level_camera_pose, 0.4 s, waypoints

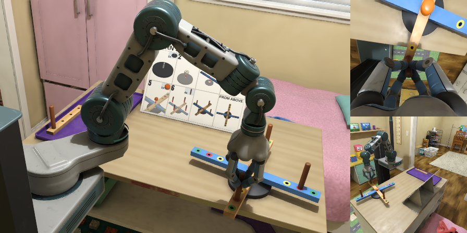R 229 640 756, 0 100 0, 58 0 -81, 10, tips 0 -15 156, 15 0 157, 0 15 157, -14 0 157. Base. Camera 773, 4 51 86, 100 -7 0
R557660439500600500558500419010t500500500i500500500m500500500r500500500 B500500500

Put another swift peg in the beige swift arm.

R557660439500600500558500419000t500510495i482500490m500482490r517500491
